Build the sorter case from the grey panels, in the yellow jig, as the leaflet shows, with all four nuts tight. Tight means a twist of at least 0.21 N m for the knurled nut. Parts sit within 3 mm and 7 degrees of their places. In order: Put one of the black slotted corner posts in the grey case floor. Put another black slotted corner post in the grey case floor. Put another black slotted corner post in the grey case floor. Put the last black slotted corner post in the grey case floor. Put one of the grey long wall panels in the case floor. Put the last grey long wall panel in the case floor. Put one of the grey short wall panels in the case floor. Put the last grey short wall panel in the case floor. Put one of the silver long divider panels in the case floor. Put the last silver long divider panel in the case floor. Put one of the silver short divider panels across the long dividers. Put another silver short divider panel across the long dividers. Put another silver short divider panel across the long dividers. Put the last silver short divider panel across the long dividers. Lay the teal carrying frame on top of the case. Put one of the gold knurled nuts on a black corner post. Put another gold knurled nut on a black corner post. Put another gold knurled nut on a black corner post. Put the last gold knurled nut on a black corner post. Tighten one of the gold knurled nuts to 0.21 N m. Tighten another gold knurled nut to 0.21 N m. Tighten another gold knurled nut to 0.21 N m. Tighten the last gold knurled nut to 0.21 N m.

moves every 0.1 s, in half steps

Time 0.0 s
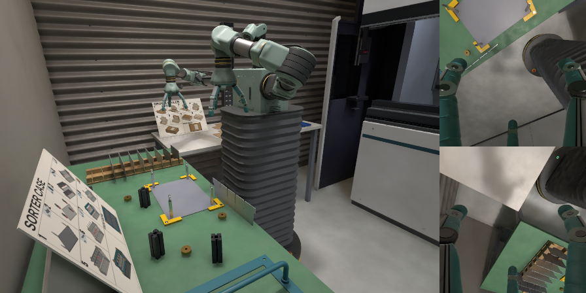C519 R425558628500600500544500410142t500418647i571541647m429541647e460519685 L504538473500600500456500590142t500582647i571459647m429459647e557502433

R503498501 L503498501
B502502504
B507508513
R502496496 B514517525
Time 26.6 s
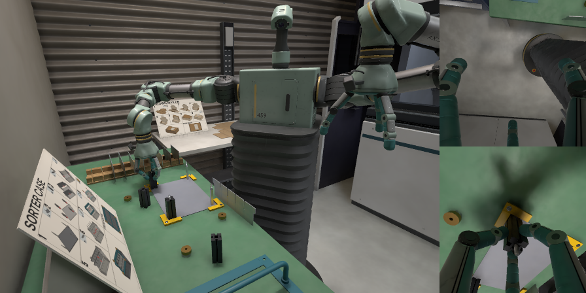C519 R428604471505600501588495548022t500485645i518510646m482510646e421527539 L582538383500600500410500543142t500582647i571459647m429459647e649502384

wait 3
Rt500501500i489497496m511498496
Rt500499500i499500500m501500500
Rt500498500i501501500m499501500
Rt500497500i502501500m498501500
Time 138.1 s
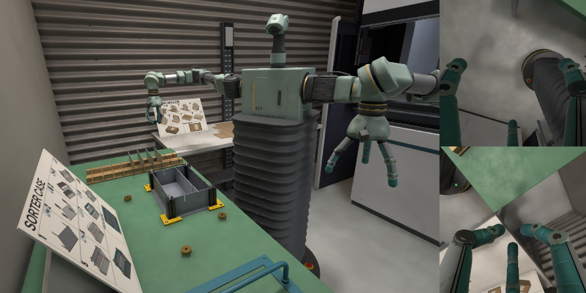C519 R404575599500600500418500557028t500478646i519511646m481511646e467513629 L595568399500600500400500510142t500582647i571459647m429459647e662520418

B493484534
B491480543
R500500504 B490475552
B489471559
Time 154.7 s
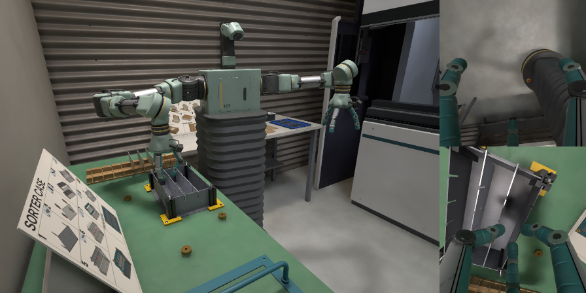C519 R451588441502600501405502470028t500478646i519511646m482511646e392532481 L632568514500600500434500425142t500582647i571459647m429459647e656520580

R471478410498538504500
R475486429498530504500
R483490447499522503500
R487494466499516503500
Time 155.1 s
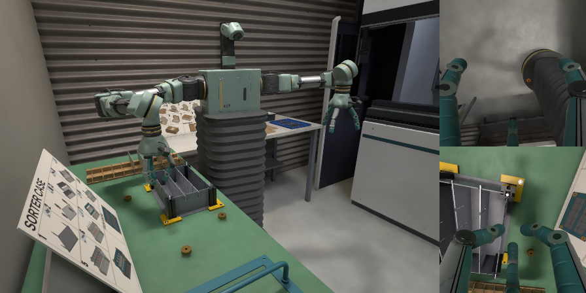C519 R447586429500600501401500486028t500478646i519511646m482511646e395531477 L632568514500600500434500425142t500582647i571459647m429459647e656520580

hold
hold
hold
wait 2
B501501496
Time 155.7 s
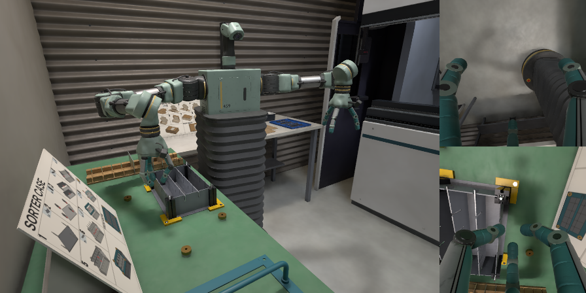C519 R447586427499600500401499489028t500478646i519511646m482511646e396531476 L632568514500600500434500425142t500582647i571459647m429459647e656520580

B503503488
B505506479
B507509471
B510511463
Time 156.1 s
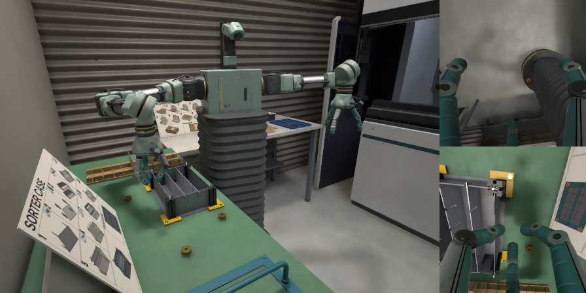C519 R442586430500600500400500494028t500478646i519511646m482511646e394531481 L631568507500600500430500429142t500582647i571459647m429459647e659520570

B512513455
B514515447
B515517440
B517519434
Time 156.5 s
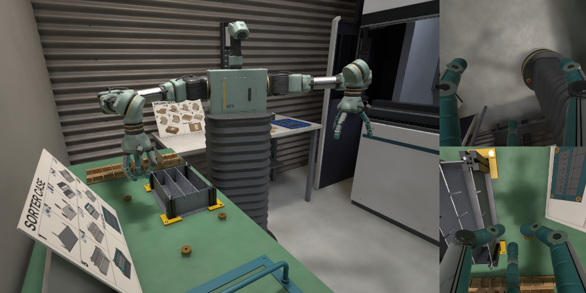C519 R430586438499600500400499510028t500478646i519511646m482511646e390531496 L629568485500600500420500440142t500582647i571459647m429459647e666520544

B519520430
B520521425
B521522421
B521523418
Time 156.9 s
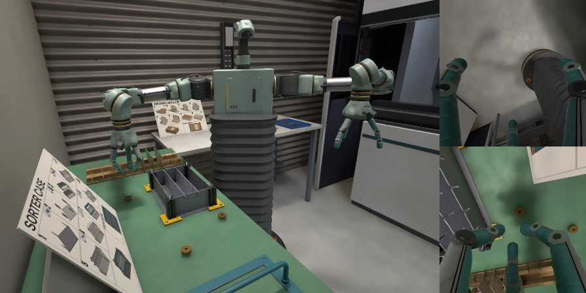C519 R414586453500600500405499531028t500478646i519511646m482511646e389531519 L619568455500600500409500459142t500582647i571459647m429459647e668520504

B522523417
B522523416
B523523416
B522523417
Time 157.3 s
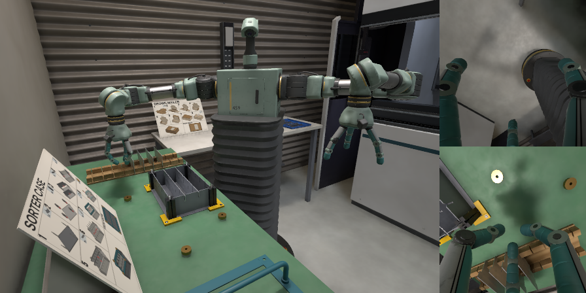C519 R401586474500600500416499554028t500478646i519511646m482511646e393531544 L600568425500600500401500483142t500582647i571459647m429459647e659520461

B522523419
B521522422
B520521426
B518519430
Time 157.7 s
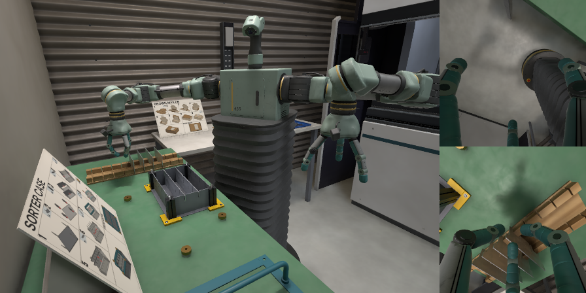C519 R394586495500600501430499572028t500478646i519511646m482511646e402531565 L576568402500600500400500506142t500582647i571459647m429459647e642520423

B517518435
B515517441
B513515448
B511513456
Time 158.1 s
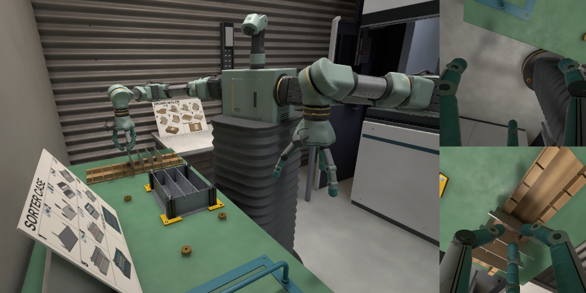C519 R392586513500600501444499583028t500478646i519511646m482511646e412531580 L555568388500600500403500524142t500582647i571459647m429459647e624520397

B509510464
B507508472
B505506480
B503503489
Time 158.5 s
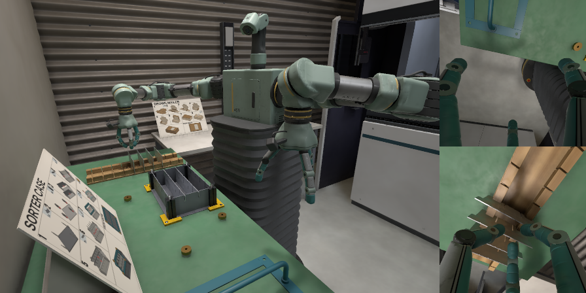C519 R392586521500600501452499588028t500478646i519511646m482511646e418531587 L543568383500600500405500533142t500582647i571459647m429459647e613520386

hold
hold
hold
hold
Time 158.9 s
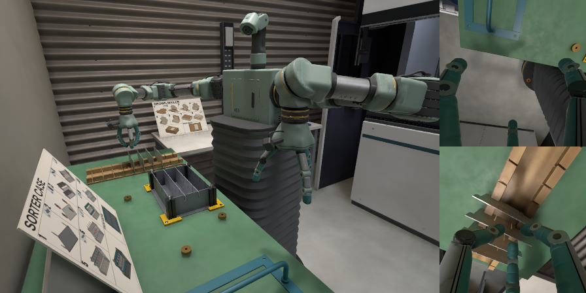C519 R392586522500600501452500588028t500478646i519511646m482511646e419531587 L542568383500600500406500533142t500582647i571459647m429459647e612520385

hold
R502500499500510500500t500496500i503502500m496502500
R503500501500520500500t500495500i504502500m495503500
R503502501500530500500t500496500i504502500
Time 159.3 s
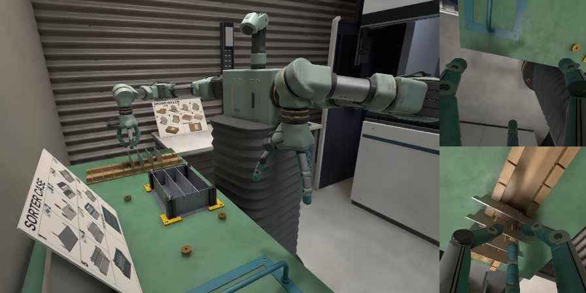C519 R392586522500600501456499590033t500475646i521512646m479512646e419531587 L542568383500600500406500533142t500582647i571459647m429459647e612520385

R502502499500536500500
R502502499500542500500
R502504499500546500500
R500504500500548500500
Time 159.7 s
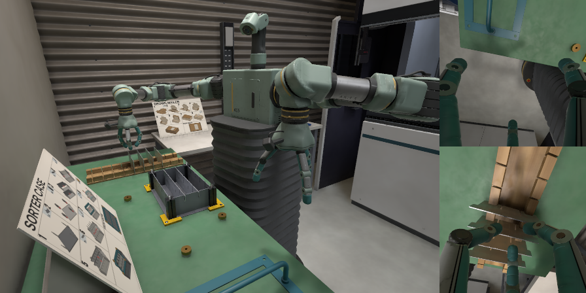C519 R392587521500600501477499597038t500473646i523513646m477514646e419532587 L542568383500600500406500533142t500582647i571459647m429459647e612520385

R499504498500548500500
R501502497498548501500
R501502497498548501500
R503502498500548500500
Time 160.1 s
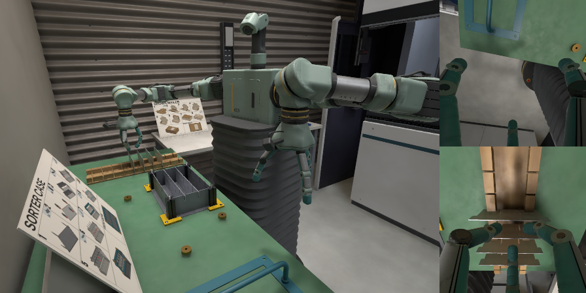C519 R392588521500600500504500600038t500473646i523513646m477514646e419534586 L542568383500600500406500533142t500582647i571459647m429459647e612520385

R502504499500548500500
R501504497500548500500
R501504497500548500500
R501504497500548500500
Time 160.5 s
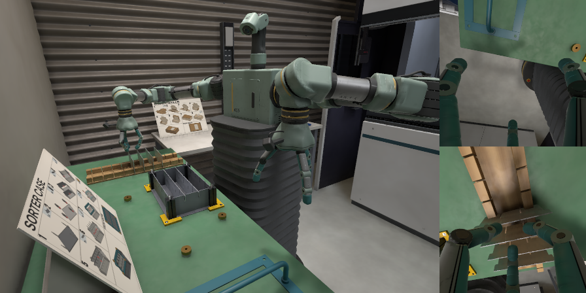C519 R391589520500600500531500595038t500473646i523513646m477514646e418535586 L542568383500600500406500533142t500582647i571459647m429459647e612520385

R499504498500548500500
R500504500500548500500
R500504500501548502500
R500504500501548502500
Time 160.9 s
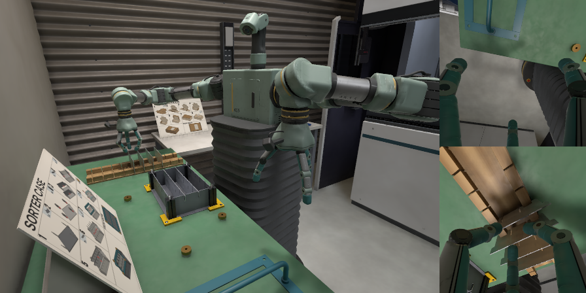C519 R391590520500600500556500583038t500473646i523513646m477514646e418537585 L542568383500600500406500533142t500582647i571459647m429459647e612520385

R502504499500548500500
R501504497498548501500
R501502497498548501500
R501504497500542500500
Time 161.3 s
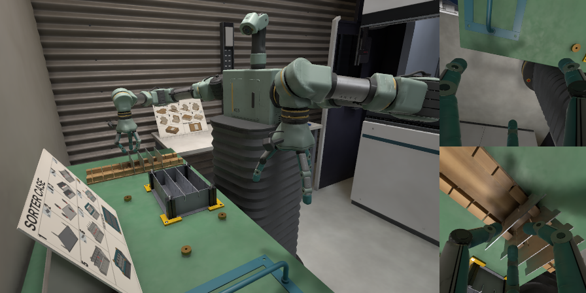C519 R391591519500600500576500565038t500473646i523513646m477514646e419539585 L542568383500600500406500533142t500582647i571459647m429459647e612520385

R502502499500536500500
R502500499500528500500
R503500501500520500500
R503500501500512500500
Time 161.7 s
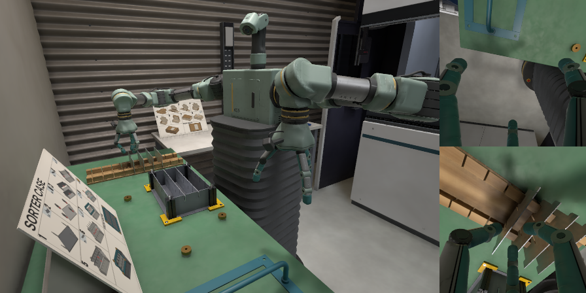C519 R391591519500600500586500550038t500473646i523513646m477514646e419540584 L542568383500600500406500533142t500582647i571459647m429459647e612520385

hold
hold
hold
R499508503
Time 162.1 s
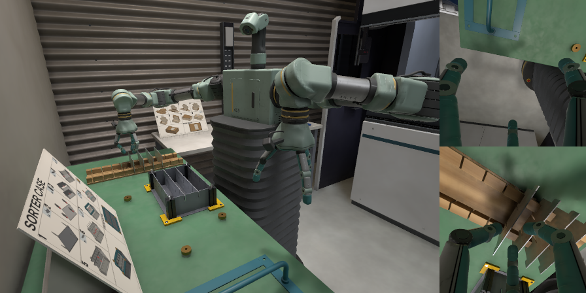C519 R391592519500600500588500548038t500473646i523513646m477514646e419540584 L542568383500600500406500533142t500582647i571459647m429459647e612520385

R499520503498502501500
R501532502
R502536503
R504534502
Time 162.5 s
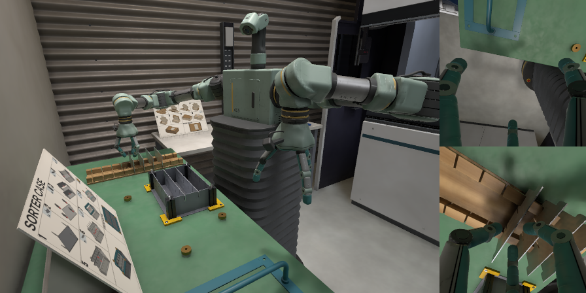C519 R390597519500600499588500548038t500473646i523513646m477514646e419542584 L542568383500600500406500533142t500582647i571459647m429459647e612520385

R503526501
R503516501
hold
hold
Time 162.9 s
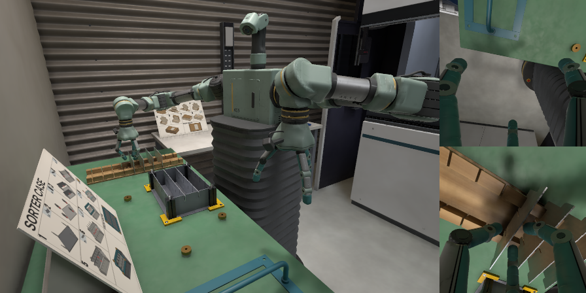C519 R391600519500600499588500547038t500473646i523513646m477514646e420544584 L542568383500600500406500533142t500582647i571459647m429459647e612520385

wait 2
Rt500505500i496498500m504498500
hold
Rt500505500i496498500m504498500
Rt500505500i496498500m504498500
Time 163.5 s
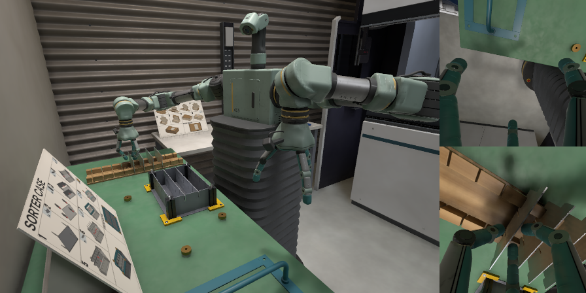C519 R391600519500600499588500547030t500478646i520511646m480512646e420544584 L542568383500600500406500533142t500582647i571459647m429459647e612520385

Rt500505500i496498500m504498500
Rt500505500i496498500m504498500
Rt500505500i496498500m504497500
Rt500505500i496497500m504497500
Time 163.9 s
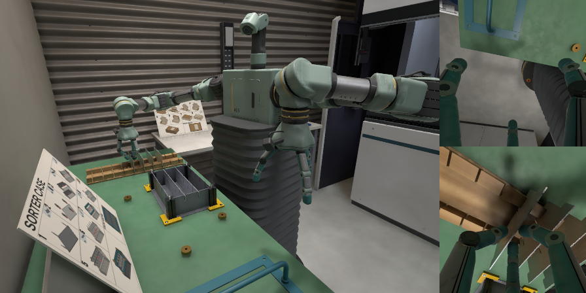C519 R391600519500600499588500547020t500484646i516509647m484510646e420544584 L542568383500600500406500533142t500582647i571459647m429459647e612520385

Rt500505500i496497500m504497500
Rt500505500i496497500m504498500
Rt500505500i495498500m504498500
Rt500505500i495498500m504498500
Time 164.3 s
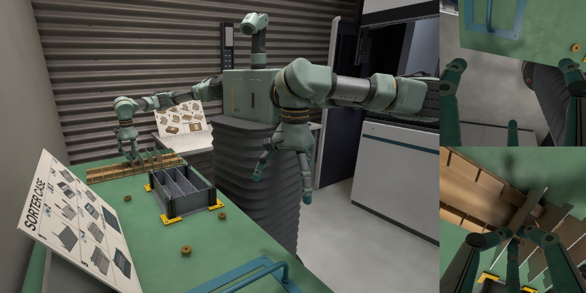C519 R391600519500600499588500547009t500490647i511506647m489507647e420544584 L542568383500600500406500533142t500582647i571459647m429459647e612520385

Rt500500499i495497500m504497500
Rt500499500i500499500m505497500
Rm505496499
Ri499499499
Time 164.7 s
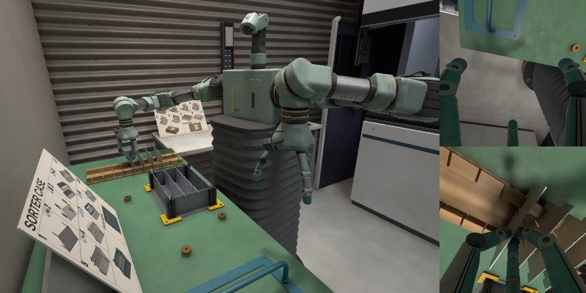C519 R391600519500600499588500547005t500489647i509505647m493505647e420544584 L542568383500600500406500533142t500582647i571459647m429459647e612520385

Rt500508496i490494494m508495494
Rt500514492i482489489m515491489
Rt500518489i478487484m520488484
Rt500517490
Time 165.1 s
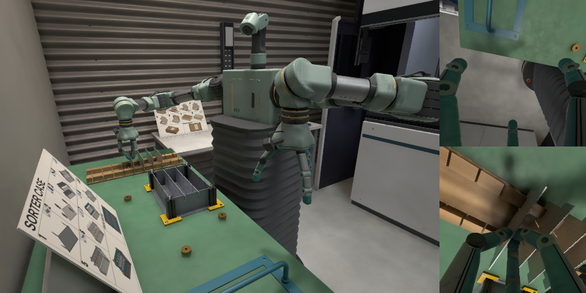C519 R391600519500600499588500547000t500491646i506503645m495503645e420544584 L542568383500600500406500533142t500582647i571459647m429459647e612520385

hold
Rm519489486
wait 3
R501488502
R501478502
R501464502
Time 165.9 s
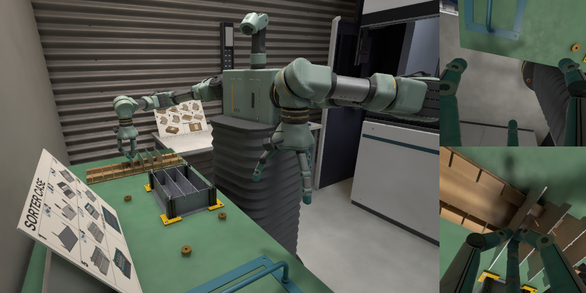C519 R390598519500600499588500547000t500491646i506503645m495503645e420543584 L542568383500600500406500533142t500582647i571459647m429459647e612520385

R503452501
R506428494501494502500
R516410484500486500500
R536404463500474500500
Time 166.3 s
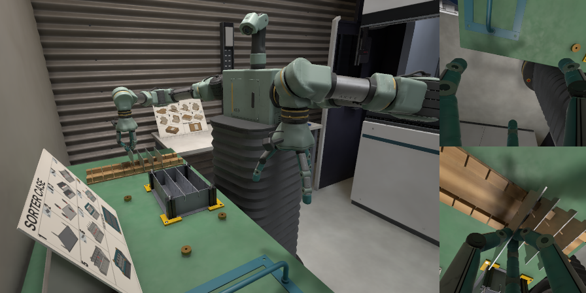C519 R392587518499600499586501551000t500491646i505503645m495503645e418539584 L542568383500600500406500533142t500582647i571459647m429459647e612520385

R558416441500464500500
R577438425500456500500
R585460420500452500500e478496427
R590478417500450500500e481506423
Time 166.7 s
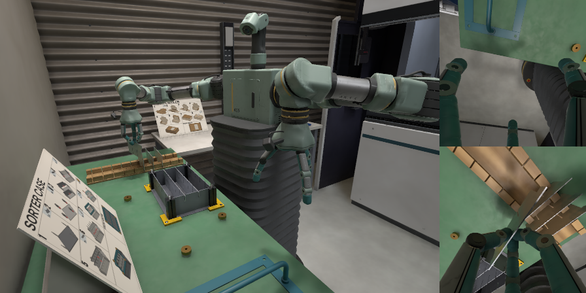C519 R403578506499600499571501570000t500491646i505503645m495503645e415534576 L542568383500600500406500533142t500582647i571459647m429459647e612520385

R591488414500450500500
R591492414500450500500
R589494415500450500500
R589494415500450500500
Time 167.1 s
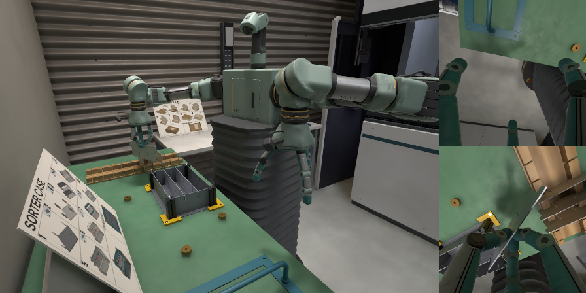C519 R418577491499600500548501587000t500491646i505503645m495503645e412535562 L542568383500600500406500533142t500582647i571459647m429459647e612520385

R588494414500450500500
R589494411499450498500
R588496409499450498500
R588494409499450498500
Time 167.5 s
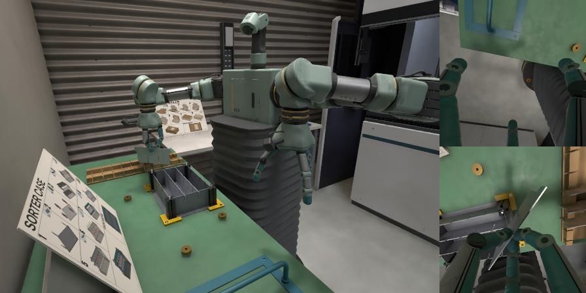C519 R432577476500600500522500598000t500491646i505503645m495503645e412534545 L542568383500600500406500533142t500582647i571459647m429459647e612520385

R589494411500450500500e519500378
R590494413498452501500e524498382
R588494414498452501500e531494382
R587494415497450499500e535492389
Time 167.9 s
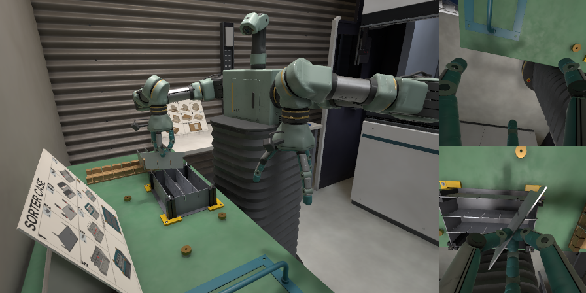C519 R447576461500600500494500600000t500491646i505503645m495503645e415534525 L543568383500600500406500533142t500582647i571459647m429459647e612520385

R586494417499450498500
R587496419499450498500
R585498420498452501500
R577506425498456501500
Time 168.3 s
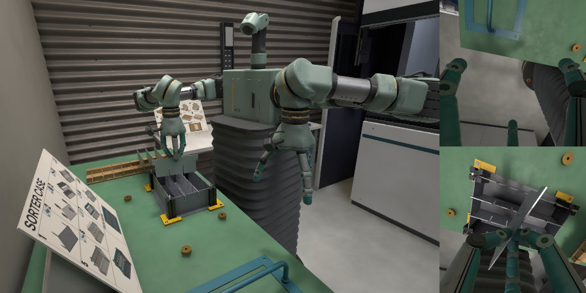C519 R461576448500600500467500594000t500491646i505503645m495503645e422531508 L543568383500600500406500533142t500582647i571459647m429459647e612520385

R565514437498462501500
R545522458499472498500
R528528477
R512522493499492498500
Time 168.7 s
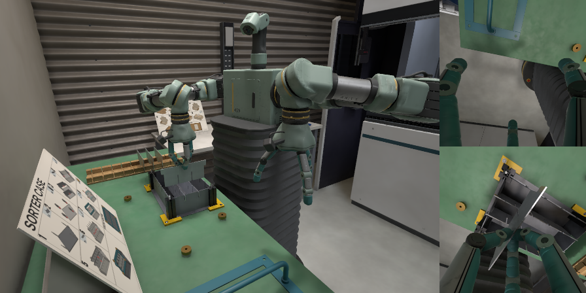C519 R469580440501600500453501588000t500491646i505503645m495503645e428532498 L543568383500600500406500533142t500582647i571459647m429459647e612520385

R503512498
R501502502
R501498502498500501500
Re502508499
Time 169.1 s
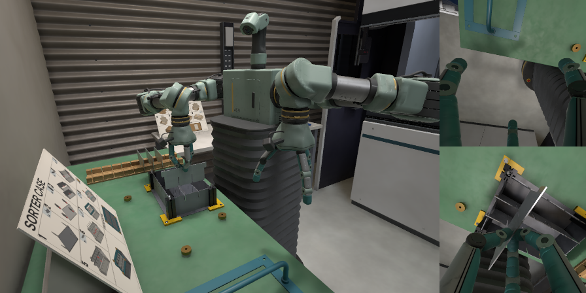C519 R469582440500600499452501588000t500491646i505503645m495503645e428533498 L542568383500600500406500533142t500582647i571459647m429459647e612520385

hold
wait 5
R500496504
hold
hold
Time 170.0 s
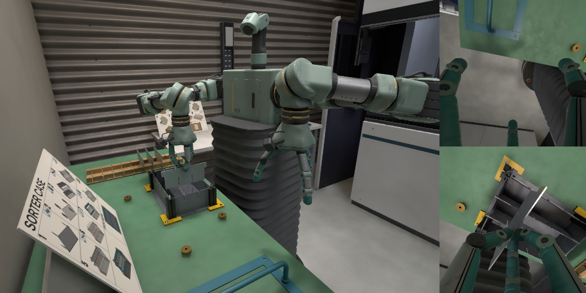C519 R469582440500600499452501588000t500491646i505503645m495503645e428534498 L543568383500600500406500533142t500582647i571459647m429459647e612520385

R499498503
R501502502497498499500
R501506502495498499500
R501508502
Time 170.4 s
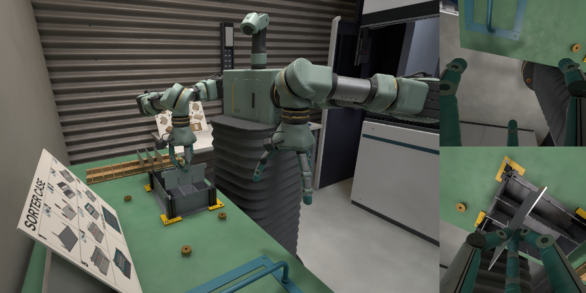C519 R469583440501600497452503588000t500491646i505503645m495503645e428535498 L543568383500600500406500533142t500582647i571459647m429459647e612520385

R500510504
R500510504
R500512504
R499512503
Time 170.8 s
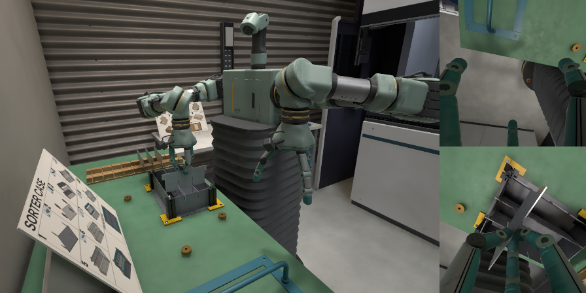C519 R469585440501600497452503587000t500491646i505503645m495503645e428537499 L543568383500600500406500533142t500582647i571459647m429459647e612520385

R499510503
R499506503
hold
R500498504
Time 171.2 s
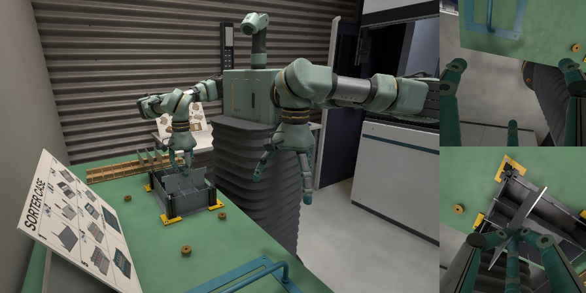C519 R469586440501600497452503587000t500491646i505503645m495503645e428538499 L543568383500600500406500533142t500582647i571459647m429459647e612520385

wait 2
R500498504
R501506502
R503516501
R504528500502500499500
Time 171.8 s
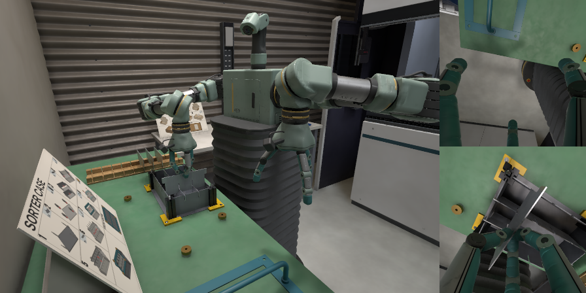C519 R469588440501600497452503587000t500491646i505503645m495503645e428539499 L543568383500600500406500533142t500582647i571459647m429459647e612520385

R503536501
R503536501
R501530502
R502524503
